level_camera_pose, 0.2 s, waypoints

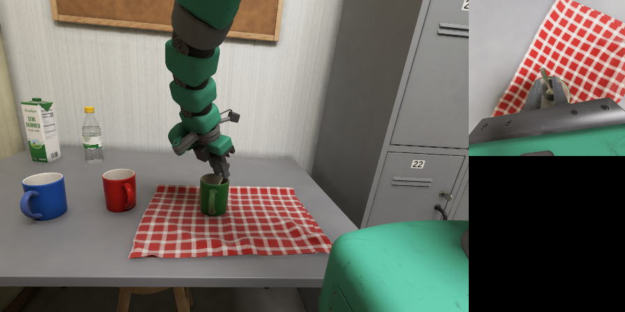R -17 250 622, 30 89 35, 75 0 -66, 21. Camera 362, 2 31 95, 100 -8 0
R496563406530589535575500434021

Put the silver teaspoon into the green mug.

R486541388524592531578500438092
